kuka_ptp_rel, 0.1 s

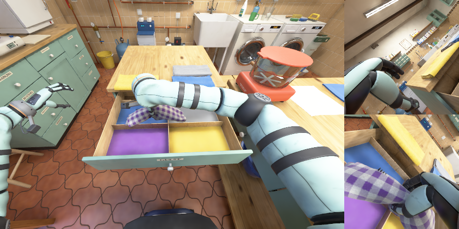R joints 95 25 -66 90 87 -113 118, 556 59 856, -10 0 -100, 100 0 -10, 14, tips 12 26 104, 18 52 105, 4 54 105. L joints 26 45 25 94 105 -57 -27, 612 414 906, 65 -32 -68, -62 30 -73, 59, tips 13 -4 105, 18 -76 106, 3 -75 105. Torso joints 139. Base. Head -3 34. Camera 222 -3 1241, 64 -4 -77, -5 -100 2

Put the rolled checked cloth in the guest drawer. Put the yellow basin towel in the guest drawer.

R: PTP_REL {A1 -0.05, A2 -2.62, A3 -0.76, A4 -1.99, A5 -1.01, A6 0.58, A7 0.62}
R: GRIP(0.5)
L: PTP_REL {A1 -0.15, A2 -0.35, A3 0.26, A4 0.17, A5 -0.31, A6 0.50, A7 -0.16}
L: GRIP(59.6)
